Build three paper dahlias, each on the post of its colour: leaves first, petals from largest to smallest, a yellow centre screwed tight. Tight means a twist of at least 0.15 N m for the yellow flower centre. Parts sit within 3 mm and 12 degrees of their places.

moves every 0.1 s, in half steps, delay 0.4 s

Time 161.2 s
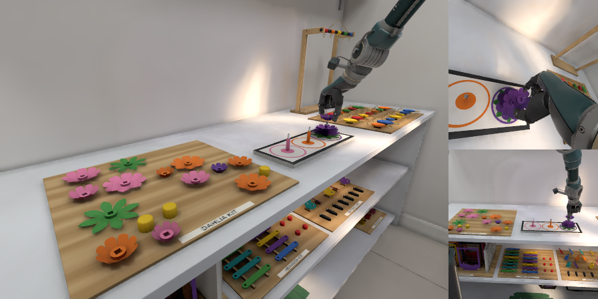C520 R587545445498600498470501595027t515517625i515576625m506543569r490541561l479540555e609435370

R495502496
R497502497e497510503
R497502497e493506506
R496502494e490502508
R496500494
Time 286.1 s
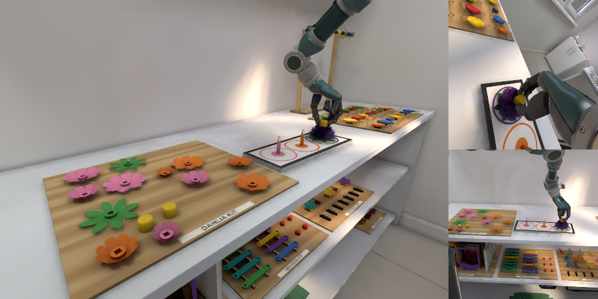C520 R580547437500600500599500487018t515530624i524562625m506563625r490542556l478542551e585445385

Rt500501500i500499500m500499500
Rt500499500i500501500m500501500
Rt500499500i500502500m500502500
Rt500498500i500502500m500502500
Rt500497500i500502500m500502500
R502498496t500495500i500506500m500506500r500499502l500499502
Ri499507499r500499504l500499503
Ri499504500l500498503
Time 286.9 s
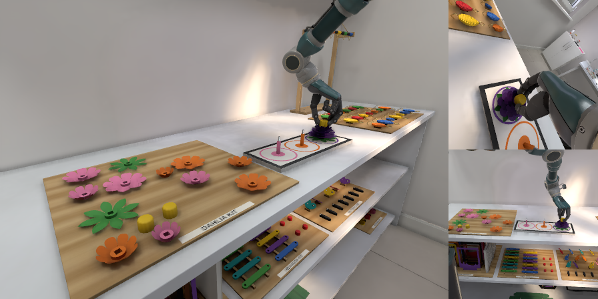C520 R580547437500600499599500483021t515528624i524564626m506565626r490542556l478542551e584446385

Rr500499506l501498505
Rl501499503
Rr500499505l500500503
Rr500500502l500500502
Rr500500502
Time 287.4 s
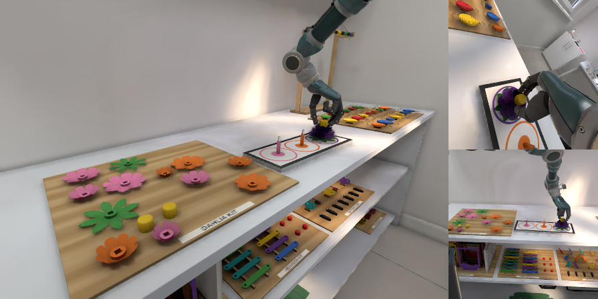C520 R580547437500600499599500483033t515523624i524571625m506571626r490541559l478541553e584446385

Rl501499502
hold
hold
R502498496
hold
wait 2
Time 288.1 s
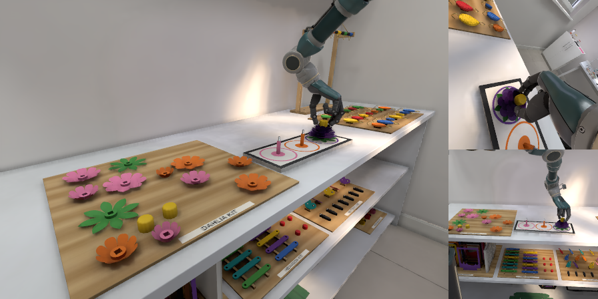C520 R580547437500600499599500483033t515523624i523571626m506571626r490540566l479539559e584446385

R502498496500494500500
R502498496500488500500
R500496496500478500500
R499494497502468501500
R499494497502462501500
R500496496500462500500
R500496496500462500500
R499496497500462500500
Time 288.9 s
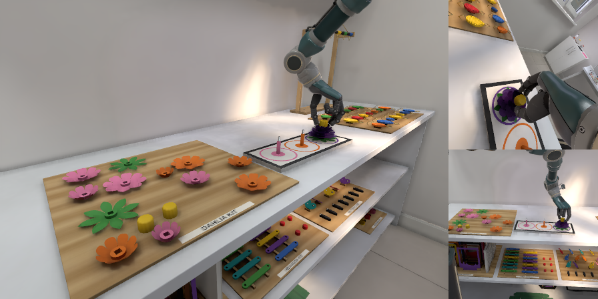C520 R580547437500600499600499492033t515523624i523571626m506571626r490540566l479539559e586445384

R501498498500462500500
R501498498500462500500
R502498496500462500500
R500498496499462502500
R501498498502462501500
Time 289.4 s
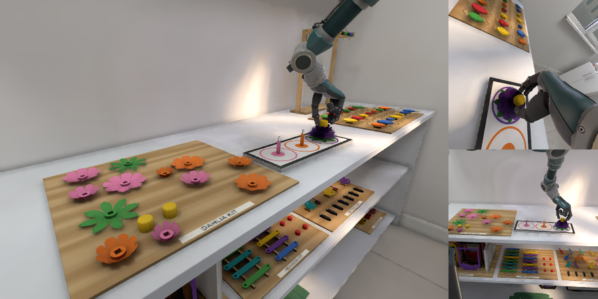C520 R580546437500600499595500531033t515523624i523571626m506571626r490540566l479539559e593440381

R501498498502462501500
R500498496500462500500
R499498497500462500500
R501498498500462500500
R501498498499462502500
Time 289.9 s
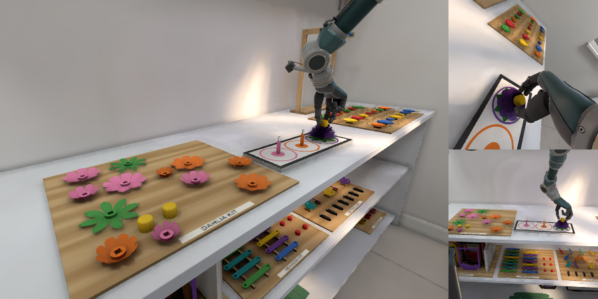C520 R580546437500600500578500562033t515523624i523571626m506571626r490540566l479539559e598437378

R501498498501462503500
R499498497502462501500
R500498496500462500500
R499500497500462500500
R501500498500462500500
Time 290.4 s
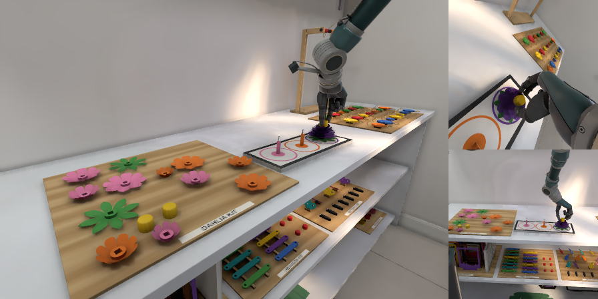C520 R580546437500600499552501586033t515523624i523571626m506571626r490540566l479539559e602433376

R501498498500462500500
R501498498501464503500
R499498497501464503500
R499498497500462500500
R498498499500462500500e509506495
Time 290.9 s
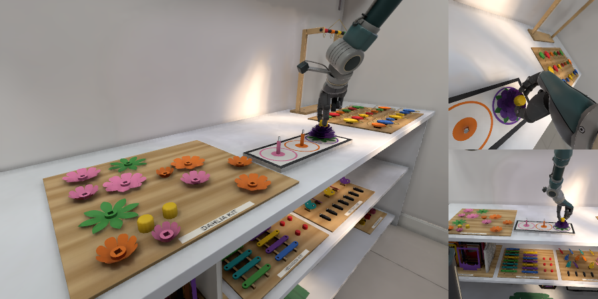C520 R580547437501600499518501598033t515523624i523571626m506571626r490540566l479539559e605430374

R500498500500462500500
R500498500502464501500
R499498497500472500500
R497498497500484500500
R499498497500492500500
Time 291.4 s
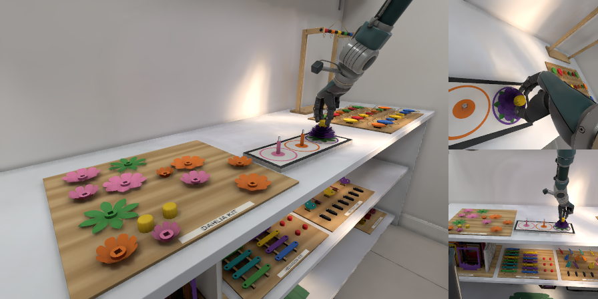C520 R580547437500600499483501599033t515523624i523571626m506571626r490540566l479539559e607430372

hold
hold
hold
hold
hold
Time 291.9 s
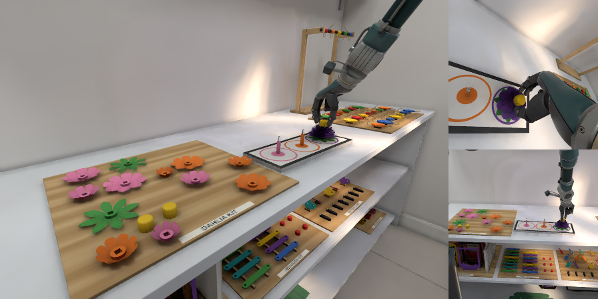C520 R580547437500600500466501594033t515523624i523571626m506571626r490540566l479539559e609432370

R495494498
hold
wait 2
R499494497t500504501i500494500m500494500
R500494496
Ri500494500m501494500
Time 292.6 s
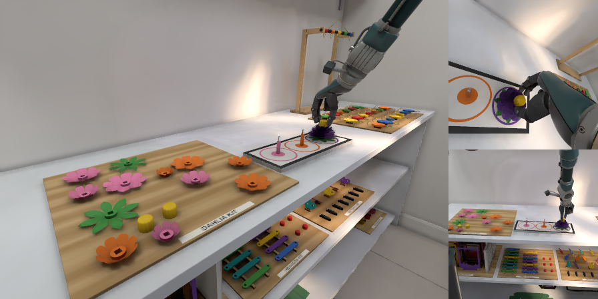C520 R580547437500600499466501594033t515523624i523571626m506571626r490540566l479539559e609432370

R499496497500502500500t500506500i500494500m501494500
R498496499500506500500t500506500i500494500m500494500
R497496497500512500500t500501499i500496499m500498499
R497496497500522500500t501507498m499497498
R499498497500532500500t502513496i499495498m500495497r500500497l500500498
R498498499500536500500t503517495i499494498m500493497
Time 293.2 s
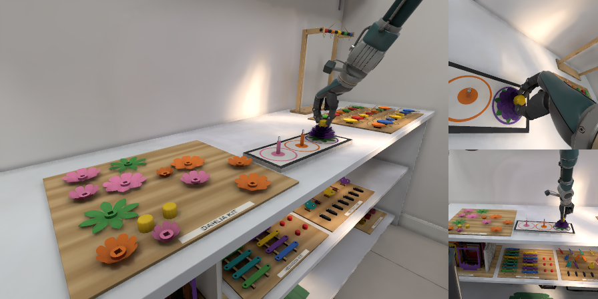C520 R580547437500600499467501594021t515527625i524563626m507564626r490540566l479539559e609431370

R498498499500538500500r500500497l501500497
R499498497500538500500i499493498m499492497r500500497l501501497
R499498497500538500500r500500497
R499498497500536500500t502515496r500500497l500500498
R501498498501536498500m500492497r500500497l500500498
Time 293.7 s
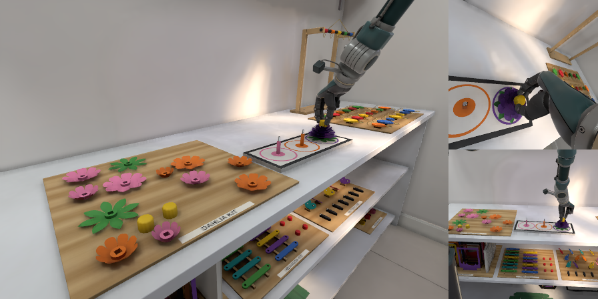C520 R580547437500600499491501600019t514529624i524562625m507563625r490540564l479539558e606430372

R501498498501538498500
R499498497500538500500m500493497r500501497l500501498
R500498496500536500500
R500498496500536500500
R499498497500538500500r500501499l500501499
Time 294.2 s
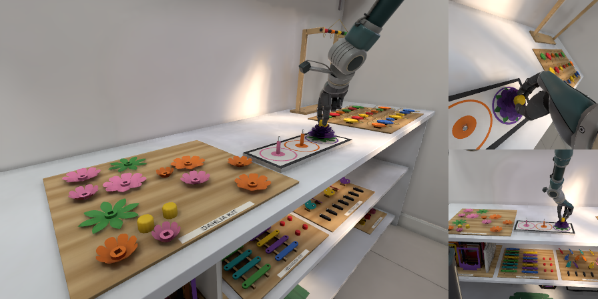C520 R580547437500600500529500596019t515529624i524562625m506563625r490540559l479540553e604431374

R499498497500538500500
R499498497500536500500
R499498497500536500500i498492497r499501499l500501499
R499498497500538500500
R499498497498538499500
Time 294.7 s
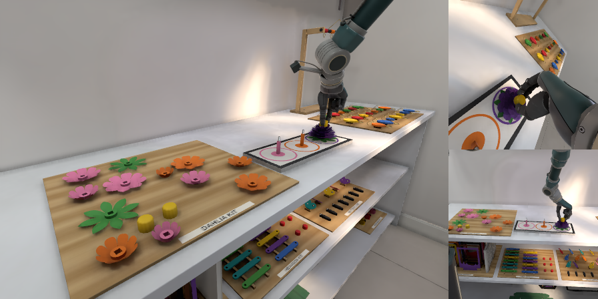C520 R580547437499600500557500582019t514529624i524562626m506563625r490541557l479541552e602434376

R499498497498536499500
R499498497500536500500
R500498496500538500500
R502498496500538500500
R502496496500538500500
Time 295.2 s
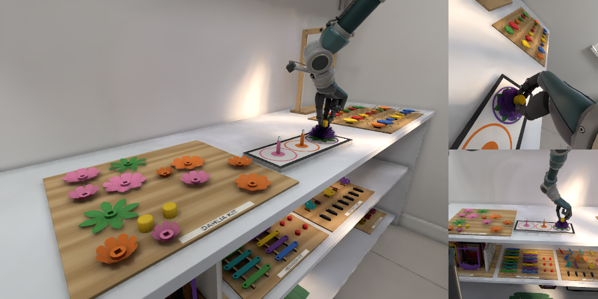C520 R580547437499600499584501555018t514529624i524562625m506563625r490542556l478542551e597438379

R501496498501536498500
R501498498501536498500
R500496496500538500500
R500496496500538500500
R502498496500536500500e473512512
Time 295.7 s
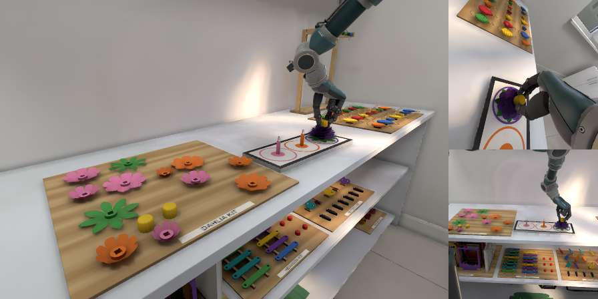C520 R580547437500600500597501523018t514529624i524562625m506563625r490542556l478542551e592442381

R502498496500536500500
R499496497500536500500
R502498496500528500500
R502498496500516500500
R500496496500508500500
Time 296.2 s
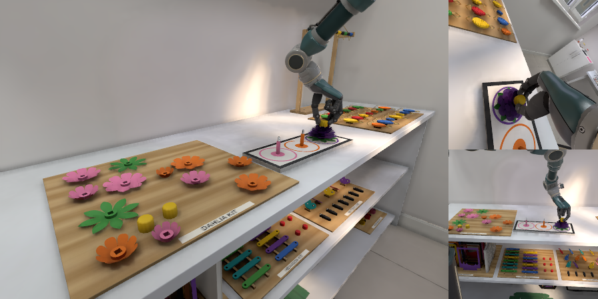C520 R580547437499600500599501489018t514529624i524562625m506563625r490542556l478542551e587445384

hold
hold
hold
hold
R502498496
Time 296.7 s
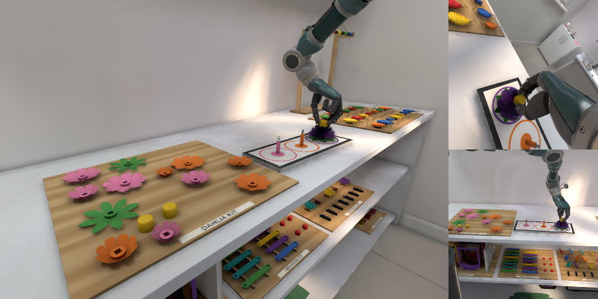C520 R580547437499600500597500474018t514529624i524562625m506563625r490542556l478542551e585447385

R504498495
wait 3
Rt502508498i499496499m500497499
Rt500501500i500500501m500499500
Rt500499500i500501500m500501500
Rt500499500i500502500m500502500
Rt500499500i500502500m500503500
Rt500498500i500503500m500503500
Rt501495500i500506500m500506500r500500503l500498503
Ri500506500r500499504l500499503
Rt501498500r501497504l501498506
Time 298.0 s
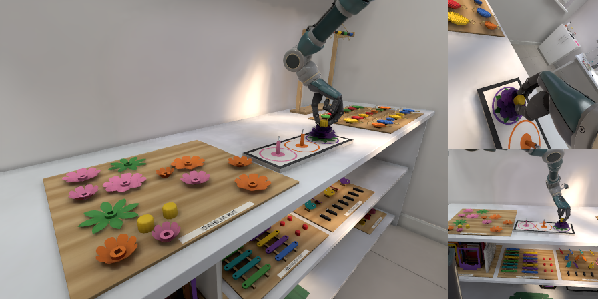C520 R580547436500600500597500474023t514526625i524564625m506564625r490542556l478542551e585446384

Rr500499505l500500504
R499498497500496500500l500500503
R499498497500492500500r500500504l500500502
R501496498502484501500r500500502
R502496496502472501500r500500502
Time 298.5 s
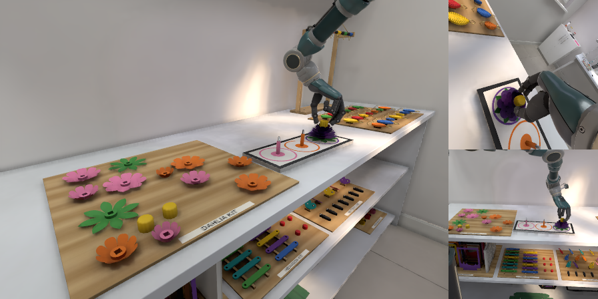C520 R580547436500600500597500474034t515522625i524570626m506571625r490540561l478540556e585447384

R502496496500464500500r500500502l500500501
R502496496500462500500
R499496497500462500500
R499496497500462500500l501499501
R499498497500462500500
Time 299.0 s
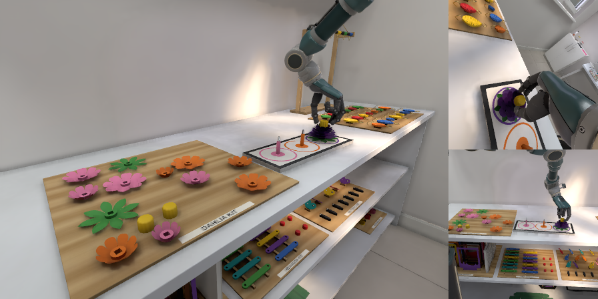C520 R580546437499600500600501493033t515522625i524571626m506571625r490540565l478540558e588444383

R501498498502462501500
R501498498502462501500
R502498496500462500500
R500498496500462500500
R501498498500462500500
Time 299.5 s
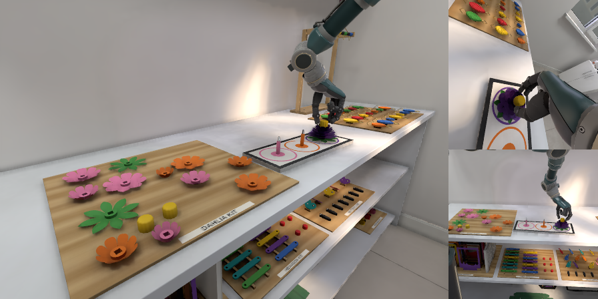C520 R580546437499600500596501529033t515522625i524571626m506571625r490540566l479539560e593441381

R501498498500462500500
R501498498502462501500
R499498497502462501500
R500498496500462500500
R500500496500462500500
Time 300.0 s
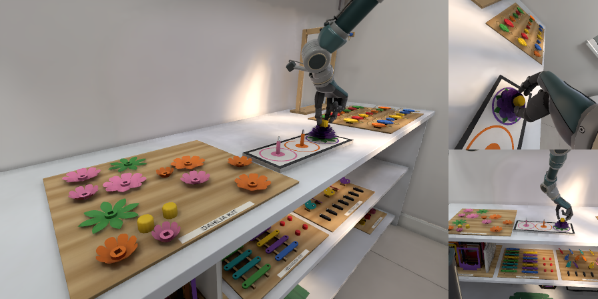C520 R580546437500600499580501560033t515522625i524571626m506571625r490540566l479539560e598437378

R501498498500462500500
R501498498500462500500
R499498497502462501500
R499498497502462501500
R499500497500462500500
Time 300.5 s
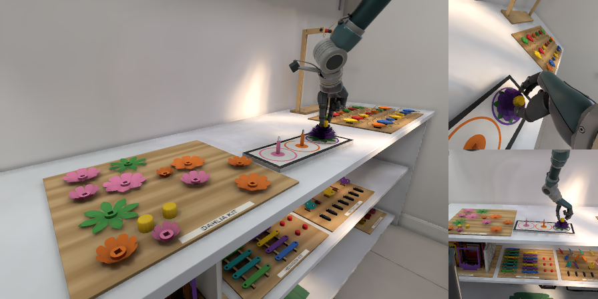C520 R580546437500600499553501585033t515522625i524571626m506571625r490540566l479539560e602433376

R499498497500462500500
R499498497499462502500
R501498498499464502500
R502498496500464500500
R499498497502462501500
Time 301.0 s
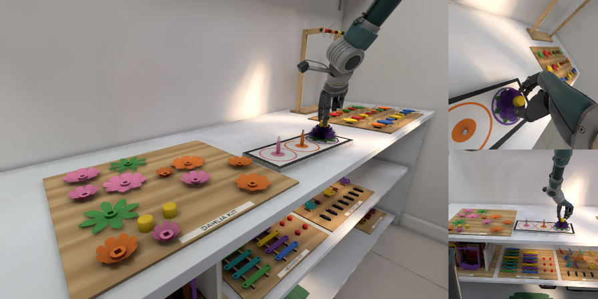C520 R580546437500600499524500597033t515522625i524571626m506571625r490540566l479539560e604431374

R498498499502462501500
R498500499500462500500
R498498499500462500500
R499498497500468500500
R499498497500478500500
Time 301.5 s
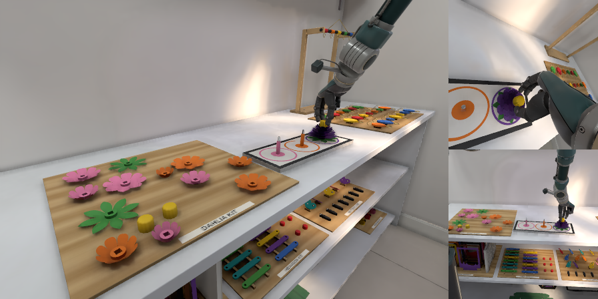C520 R580546437500600500485500599033t515522625i524571626m506571625r490540566l479539560e606429372

R499496497500488500500
hold
hold
R496496498
hold
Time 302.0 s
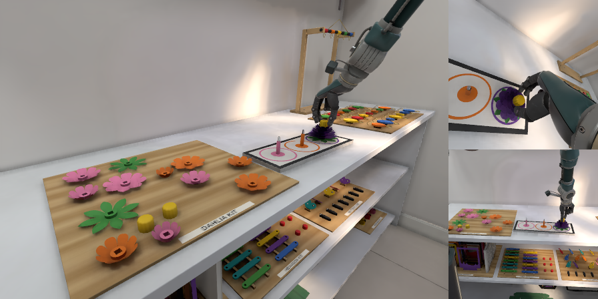C520 R580547437500600499461501592033t515522625i524571626m506571625r490540566l479539560e610432370

hold
hold
hold
R495496498
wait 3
R498494495t500506500i500494500m501495500
R499494493
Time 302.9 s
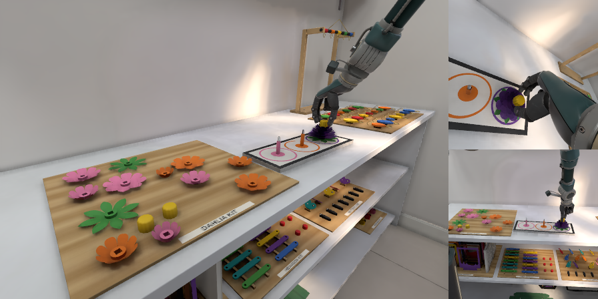C520 R580547437500600499461501592033t515522625i524571626m506571625r490540566l479539560e610432370

Rt500506500i500494500m500495500
Rt500505500i500494500m500494500
R496496498500504500500t500500499i500494500m500495500
R498496499500512500500i499498500m500497500
R497496497500524500500t500508498i499497499m500498499r500500499
